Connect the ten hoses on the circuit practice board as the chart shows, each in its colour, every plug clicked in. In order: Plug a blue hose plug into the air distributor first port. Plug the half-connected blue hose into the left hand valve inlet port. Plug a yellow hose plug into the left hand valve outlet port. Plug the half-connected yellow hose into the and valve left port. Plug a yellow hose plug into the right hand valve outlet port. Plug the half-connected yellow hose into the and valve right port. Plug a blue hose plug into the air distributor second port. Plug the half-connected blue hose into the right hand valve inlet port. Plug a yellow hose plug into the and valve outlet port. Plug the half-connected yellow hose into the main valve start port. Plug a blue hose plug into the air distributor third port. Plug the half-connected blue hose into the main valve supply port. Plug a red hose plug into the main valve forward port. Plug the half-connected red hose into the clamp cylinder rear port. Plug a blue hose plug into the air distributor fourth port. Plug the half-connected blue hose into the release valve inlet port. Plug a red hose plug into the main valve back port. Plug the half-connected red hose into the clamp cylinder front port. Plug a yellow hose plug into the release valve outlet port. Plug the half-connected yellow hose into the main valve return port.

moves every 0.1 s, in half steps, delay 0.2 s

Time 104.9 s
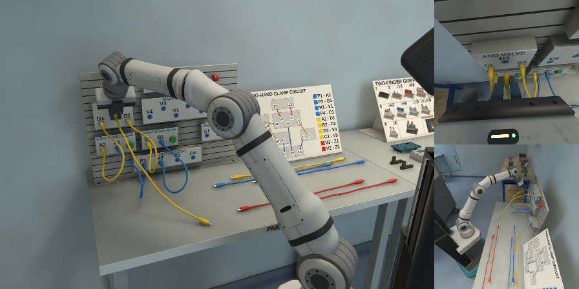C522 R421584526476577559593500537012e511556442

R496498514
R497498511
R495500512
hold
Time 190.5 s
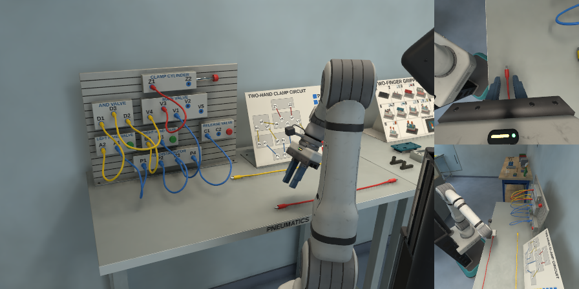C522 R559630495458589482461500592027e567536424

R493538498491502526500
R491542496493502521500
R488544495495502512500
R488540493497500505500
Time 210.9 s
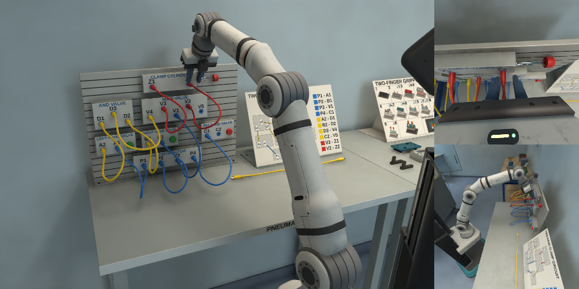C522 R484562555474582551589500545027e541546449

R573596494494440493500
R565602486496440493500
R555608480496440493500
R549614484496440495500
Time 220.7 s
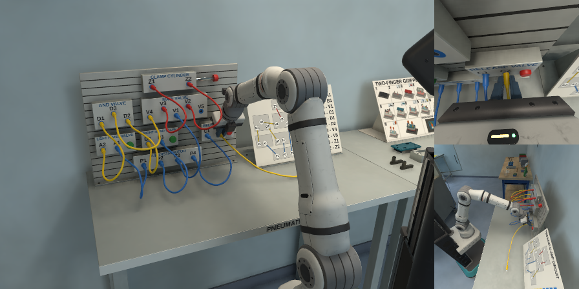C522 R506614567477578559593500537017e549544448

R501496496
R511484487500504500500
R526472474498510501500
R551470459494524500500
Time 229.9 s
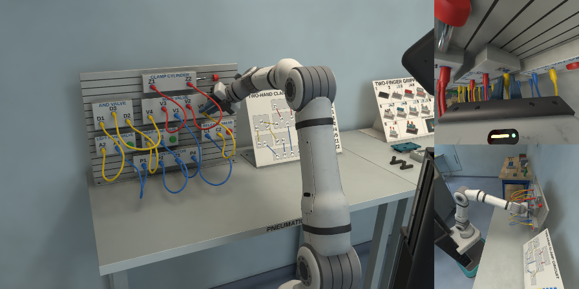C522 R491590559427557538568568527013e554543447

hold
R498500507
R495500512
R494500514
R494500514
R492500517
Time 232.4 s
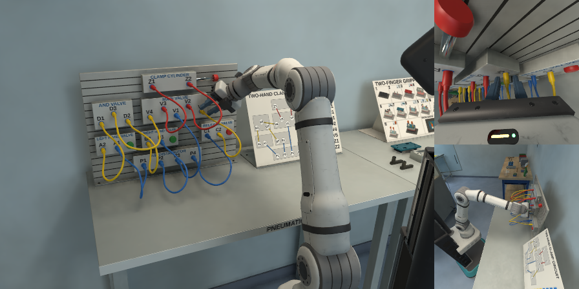C522 R493588560428557539568568527027e555543447

R567490406507510475500
R564502395507510473500
R553514387508510471500
R536524384508508469500
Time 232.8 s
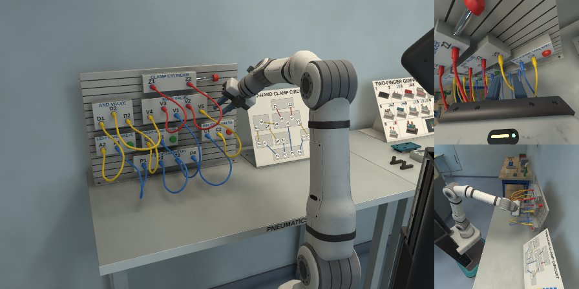C522 R506584545438564545578557526027e560537427

R516530381508506471500
R496538383508502471500
R477544384507498473500
R461542391507494475500
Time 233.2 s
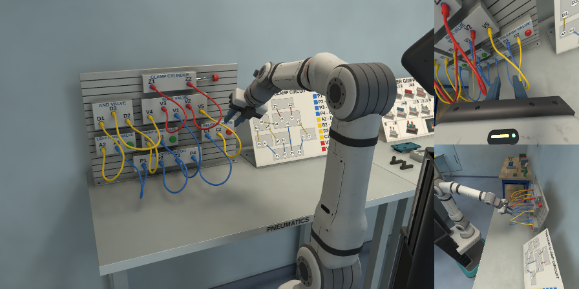C522 R514589520455572553589538524027e566535401

R448536398506492477540
R445532408507492479540
R445532416505492480540
R450526427504492484540
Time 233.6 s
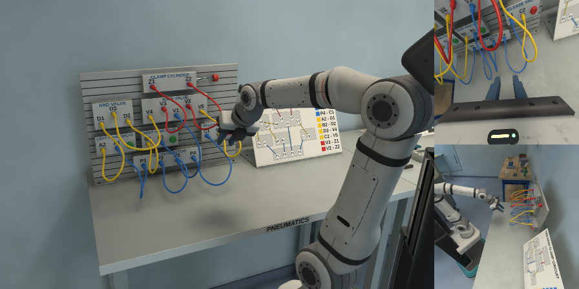C522 R506597497467576557594519528027e577538388

R458522439504492486540
R469518449505494488540
R475516457504496491540
R481510470503496495540
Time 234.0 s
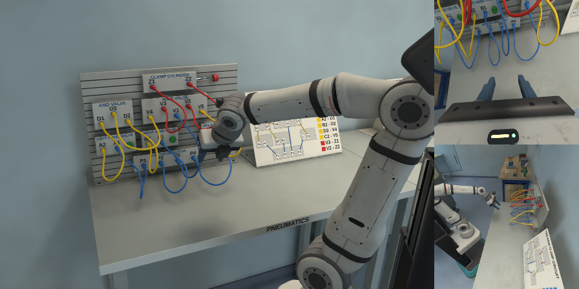C522 R496603481474577559594506534055e584538392

R488506480501498496537
R495502489
hold
hold
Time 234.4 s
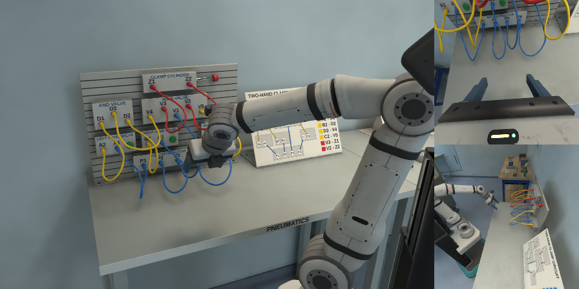C522 R492605474476576560593500536091e585538396

R500500500
hold
hold
hold
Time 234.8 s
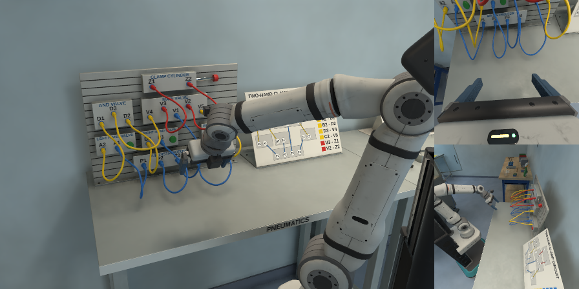C522 R492605474477577560593500536110e585538396

hold
hold
hold
hold
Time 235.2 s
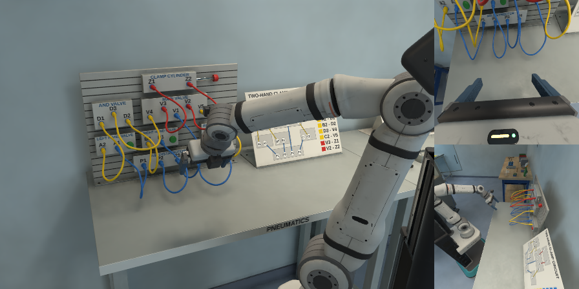C522 R492605474477577560593500536110e585538396

hold
hold
hold
hold
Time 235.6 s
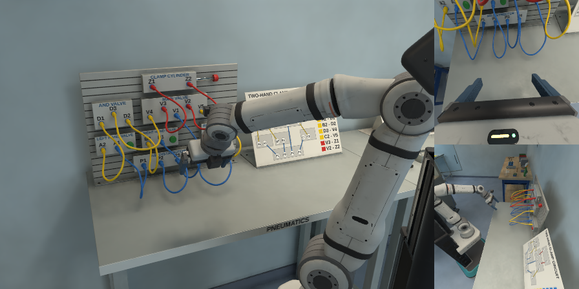C522 R492605474477577560593500536110e585538396

done
